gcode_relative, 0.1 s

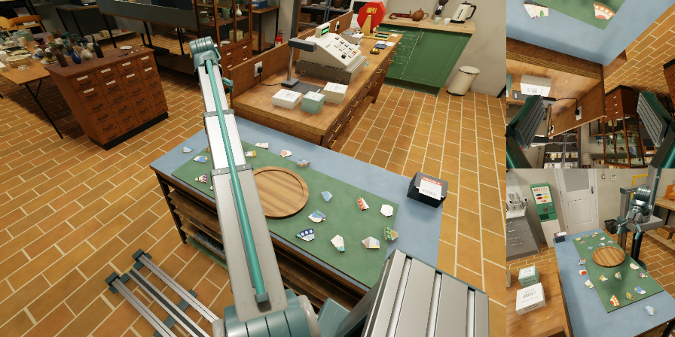R 658 -560 1191, 28 -50 -82, 86 50 -1, 96. Base. Camera 4 103 1601, 43 -60 -68, -81 -59 0

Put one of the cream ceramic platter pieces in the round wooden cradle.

G91 G1 X0.4 Y-0.1 Z0.0
